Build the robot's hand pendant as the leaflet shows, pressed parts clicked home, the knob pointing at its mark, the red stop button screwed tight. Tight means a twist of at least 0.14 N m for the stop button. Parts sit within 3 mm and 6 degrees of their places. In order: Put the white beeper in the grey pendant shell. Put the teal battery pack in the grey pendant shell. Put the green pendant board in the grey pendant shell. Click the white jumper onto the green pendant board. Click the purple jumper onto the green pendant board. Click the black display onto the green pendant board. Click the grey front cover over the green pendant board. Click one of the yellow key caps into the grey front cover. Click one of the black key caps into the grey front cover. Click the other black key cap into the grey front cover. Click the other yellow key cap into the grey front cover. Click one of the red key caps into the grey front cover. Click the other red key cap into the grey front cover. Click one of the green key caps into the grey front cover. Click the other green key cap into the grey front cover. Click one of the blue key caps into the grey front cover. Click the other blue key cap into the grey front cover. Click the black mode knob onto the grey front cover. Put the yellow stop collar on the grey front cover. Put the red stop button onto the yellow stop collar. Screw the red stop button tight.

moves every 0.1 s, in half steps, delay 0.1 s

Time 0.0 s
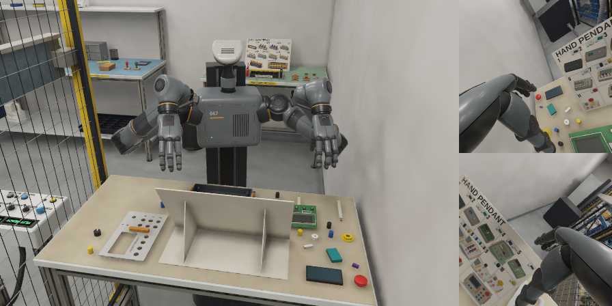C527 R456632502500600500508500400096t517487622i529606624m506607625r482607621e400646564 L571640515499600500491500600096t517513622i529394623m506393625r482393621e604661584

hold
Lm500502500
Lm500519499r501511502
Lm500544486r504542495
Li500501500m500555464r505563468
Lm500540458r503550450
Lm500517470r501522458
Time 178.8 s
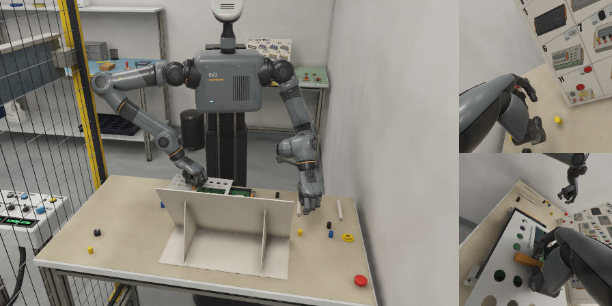C527 R465697564505600499591495458002t516532608i525556609m506545563r486542557e372608609 L563688508499600500483500599016t517477607i526431609m506456575r487460567e583662616

R559500489
R557502490
R550506491e524544471
R537510495
R521510498
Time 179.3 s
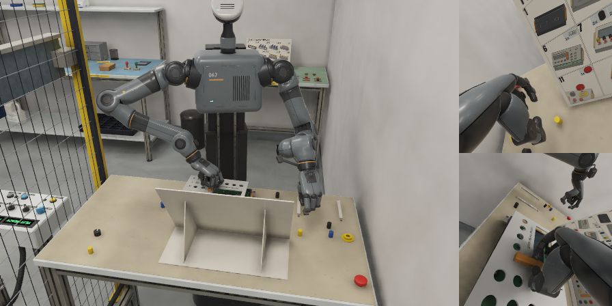C527 R481698561505600499591496458002t516532608i525556609m506545563r486542557e378623602 L563688508499600500483500599016t517477607i526431609m506456575r487460567e583662616

R506510501
Rt505518491i499482486
R500502500
hold
hold
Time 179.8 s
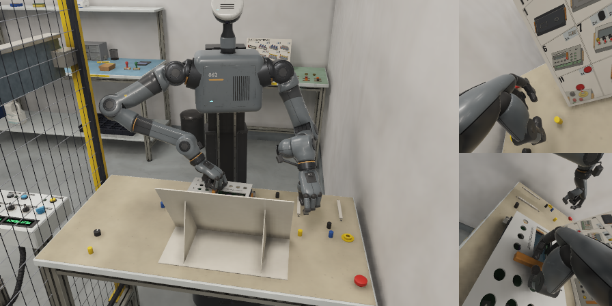C527 R483700561505600499591495458002t517532608i525556609m506545563r486542557e379627601 L563688508499600500483500599016t517477607i526431609m506456575r487460567e583662616

R500498500500498500500
hold
R500500500501498498500
R502500501501496498500
R502500501500496500500
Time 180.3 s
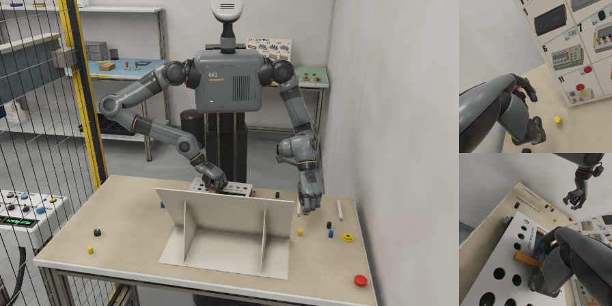C527 R484700561505600499591495459002t517532608i525556609m506545563r486542557e379627600 L563688508499600500483500599016t517477607i526431609m506456575r487460567e583662616

R502500501500496500500
R502500501500496500500
R502500501498496499500
R502500501498496499500
R499500502
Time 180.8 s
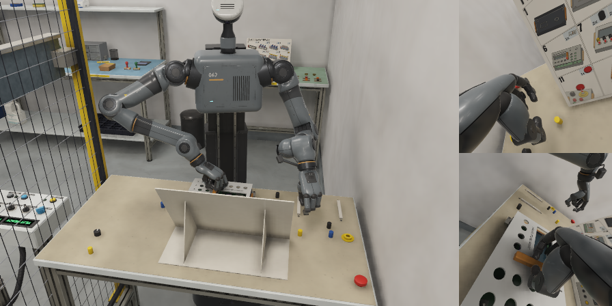C527 R484701561506600499593494463002t517532608i525556609m506545563r486542557e380626599 L563688508499600500483500599016t517477607i526431609m506456575r487460567e583662616

R499498502500498500500
hold
R500498500
hold
R500500500
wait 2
